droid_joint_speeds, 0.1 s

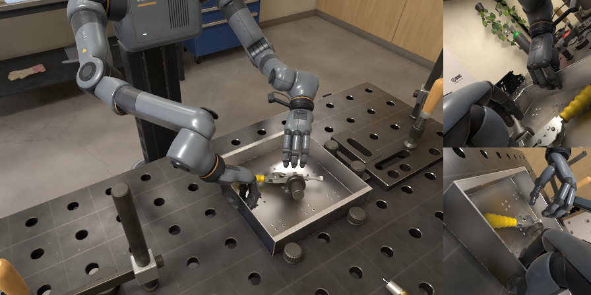R joints 60 25 -38 53 82 -64 -75, 737 -87 39, 31 1 -95, 0 100 1, 0, tips 17 40 123, 24 53 125, 6 54 124, -13 54 121. L joints 28 24 -20 92 50 -43 -21, 703 91 76, 40 -30 -87, -62 61 -50, 38, tips 17 -19 123, 26 -74 125, 6 -74 124, -15 -75 121. Torso joints 655. Camera 1157 -381 691, -64 37 -67, 50 87 0

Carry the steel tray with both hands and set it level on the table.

[0.00, 0.00, 0.00, 0.01, -0.01, 0.00, 0.01, 1.00, 0.000, 0.000, 0.000, 0.000, 0.000, 0.000, 0.000, 0.000, 0.000, 0.000, 0.000, 0.000, 0.37, 0.35, -0.02, -0.15, 0.59, -0.51, -0.50, 0.60, 0.000, 0.000, 0.000, 0.000, 0.000, 0.000, 0.000, 0.000, 0.000, 0.000, 0.000, 0.000, 0.000]
